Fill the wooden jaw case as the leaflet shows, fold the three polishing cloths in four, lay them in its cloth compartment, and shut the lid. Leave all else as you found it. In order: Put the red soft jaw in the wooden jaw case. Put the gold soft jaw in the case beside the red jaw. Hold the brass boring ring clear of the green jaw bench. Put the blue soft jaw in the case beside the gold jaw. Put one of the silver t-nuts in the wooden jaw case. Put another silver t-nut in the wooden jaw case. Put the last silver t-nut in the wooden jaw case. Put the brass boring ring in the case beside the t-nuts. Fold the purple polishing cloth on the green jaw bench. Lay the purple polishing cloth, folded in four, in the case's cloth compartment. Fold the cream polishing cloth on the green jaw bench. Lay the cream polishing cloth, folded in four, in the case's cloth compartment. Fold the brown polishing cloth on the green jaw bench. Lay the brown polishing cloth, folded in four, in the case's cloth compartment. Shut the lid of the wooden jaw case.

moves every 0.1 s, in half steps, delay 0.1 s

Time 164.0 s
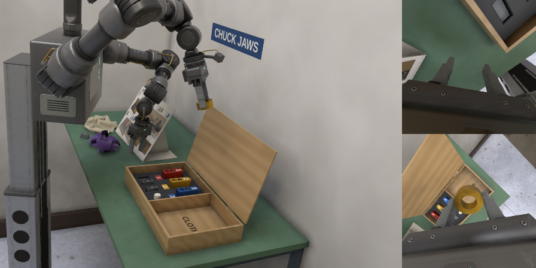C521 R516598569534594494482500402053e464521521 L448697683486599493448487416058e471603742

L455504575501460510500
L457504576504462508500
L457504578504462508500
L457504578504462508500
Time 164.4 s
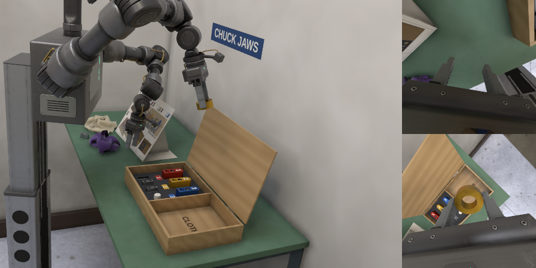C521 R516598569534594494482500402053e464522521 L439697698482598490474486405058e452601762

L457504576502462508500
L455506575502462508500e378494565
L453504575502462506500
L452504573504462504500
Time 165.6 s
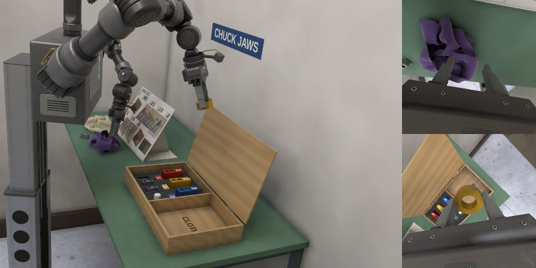C521 R516598569534594494482500402053e464522521 L412699737487598484544492411058e390590781

L438502564506462496500
L438506562506462496500
L434506558506464496500
L435510550508466496500
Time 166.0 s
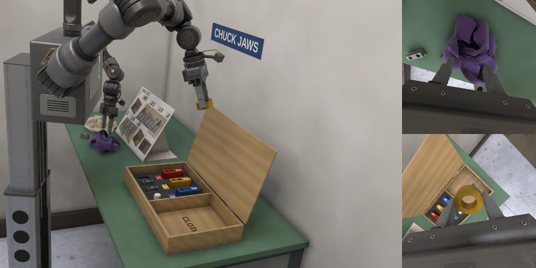C521 R516598569534594494482500402053e464522521 L400700749493599486565494424058e370584778

L433512544510470499500
L434514538510472499500e443490477
L432516536510472499500e438494472
L432516534510472497500
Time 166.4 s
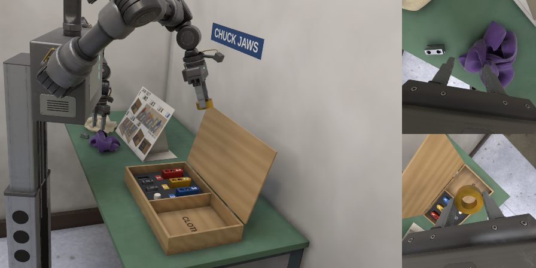C521 R516598569534594494482500402053e464521521 L388702758496600491579497439058e359580774

L432516534510472497500
L438512530510474497500e440502466
L448512527508478498500e446506469
L463510520506484498500
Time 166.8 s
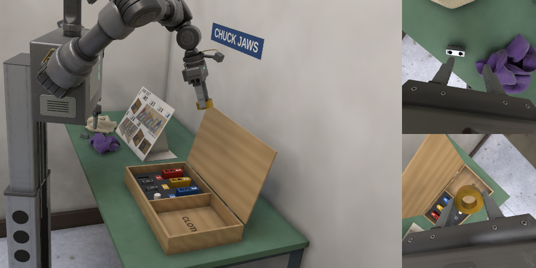C521 R516598569534594494482500402053e463522521 L375705764499600497589499454058e347580768

L475506515504490500500
L488504507502494500500
hold
L498500500
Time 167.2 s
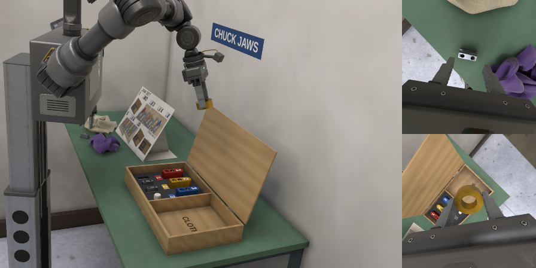C521 R516598569534594494482500402053e464521521 L370707767500600500592500461058e342581765

hold
hold
L498504500
L498508502500502500500
L498516504e488524493
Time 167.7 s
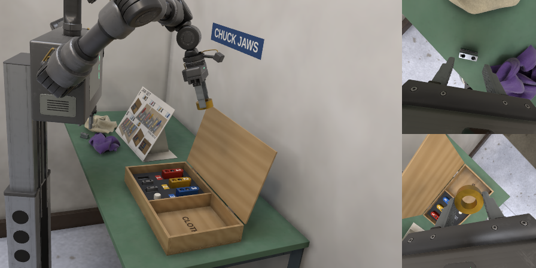C521 R516598569534594494482500402053e464521521 L370707767500600500592500461058e342581765

L498524504e475536482
L498532504500502500500e456560467
L496536500e448572457
L496536500e451576453
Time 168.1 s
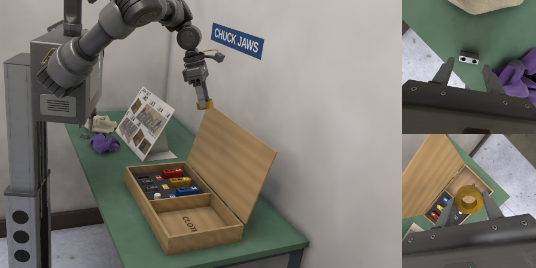C521 R517598569534594494482500402053e464522521 L369712768500600500592500460058e336591760

L498534498e464568460
L500528500e480552473
L502520500e489538481
hold
